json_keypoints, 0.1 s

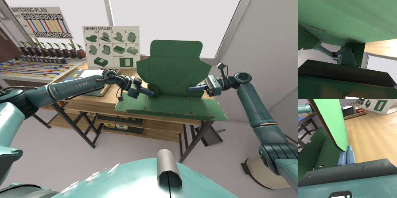R 546 -142 60, 0 95 -31, 100 0 0, 3. L 507 56 37, 21 -84 -50, 97 25 -1, 0. Base. Head 8 43. Camera 111 12 368, 73 10 -68, 14 -99 0
{"right": {"points": [546.8, -255.8, 96.9, 535.2, -141.8, 59.6, 557.7, -141.8, 59.5]}, "left": {"points": [481.9, 156.2, 97.4, 516.7, 58.0, 37.0, 497.3, 53.1, 37.2]}, "base": [0.0, 0.0, 0.000], "head": [0.141, 0.750]}

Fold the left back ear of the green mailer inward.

{"right": {"points": [547.1, -255.3, 94.4, 537.1, -141.4, 56.6, 557.1, -141.4, 56.5]}, "left": {"points": [496.0, 145.9, 97.4, 530.5, 47.6, 37.1, 511.1, 42.7, 37.2]}, "base": [0.1, 0.2, 0.000], "head": [0.138, 0.748]}
